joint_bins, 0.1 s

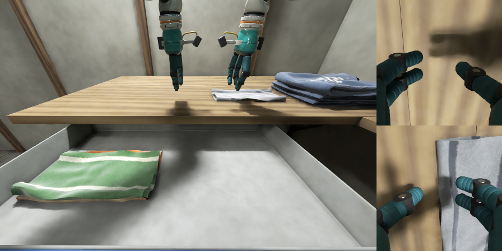R joints 96 45 -59 65 80 -90 39, 643 -166 890, 8 5 -100, 100 0 8, 38, tips 0 -28 145, 12 27 146, -12 27 146. L joints 104 29 -65 56 -100 88 -133, 639 38 891, 9 -5 -99, -100 0 -9, 38, tips 0 28 145, 12 -27 147, -12 -27 146. Torso joints 423. Base. Head 0 30. Camera 192 0 980, 87 0 -50, 0 -100 0

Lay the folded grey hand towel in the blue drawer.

128 128 128 128 128 128 128 77 128 128 128 128 128 128 128 128 128 128 128 128 128 128 128 128 78 128 128 128 128 128 128 128 128 128 128 128 114 128 128 128
